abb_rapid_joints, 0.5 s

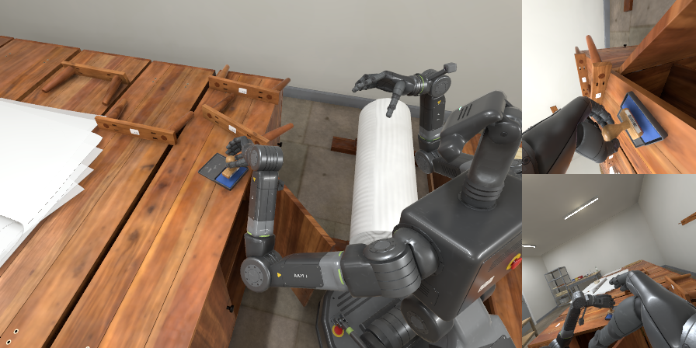R joints 63 20 -3 119 -90 71 -134, 466 -55 653, -26 93 -27, 83 36 42, 96, tips 15 -12 123, 21 106 124, 4 106 125, -13 107 122, -28 104 102. L joints 59 39 -14 113 32 -91 -50, 625 342 457, 53 60 -60, -62 76 21, 23, tips 15 -27 124, 21 -65 126, 4 -65 125, -13 -59 121, -28 -61 109. Torso joints 105. Camera 41 576 1182, 53 -31 -79, -51 -86 0
T_ROB_R: MoveAbsJ [62.8,20.3,-3.3,119.3,-89.7,70.7,-133.7], vmax, fine, tool0;
T_ROB_R: g_MoveTo 96.0;
T_ROB_R: Set_thumb [14.9,-11.9,123.1];
T_ROB_R: Set_index [21.1,105.6,124.2];
T_ROB_R: Set_middle [3.9,106.2,125.3];
T_ROB_R: Set_ring [-12.6,106.7,121.6];
T_ROB_R: Set_little [-28.1,104.3,102.2];
T_ROB_L: MoveAbsJ [59.3,38.7,-13.6,113.4,32.2,-90.8,-50.2], vmax, fine, tool0;
T_ROB_L: g_MoveTo 23.1;
T_ROB_L: Set_thumb [15.3,-26.7,123.9];
T_ROB_L: Set_index [20.6,-64.9,125.6];
T_ROB_L: Set_middle [4.1,-64.9,125.1];
T_ROB_L: Set_ring [-12.5,-59.0,121.2];
T_ROB_L: Set_little [-27.7,-60.8,109.1];
Set_torso [104.9];

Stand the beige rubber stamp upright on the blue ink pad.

T_ROB_L: MoveAbsJ [57.7,38.8,-13.5,113.8,31.7,-89.6,-50.0], vmax, fine, tool0;
T_ROB_L: g_MoveTo 8.6;
T_ROB_L: Set_thumb [17.5,-47.5,117.9];
T_ROB_L: Set_index [20.4,-51.5,121.4];
T_ROB_L: Set_middle [4.7,-56.9,121.7];
T_ROB_L: Set_ring [-12.6,-59.5,121.3];
T_ROB_L: Set_little [-27.6,-61.0,109.1];
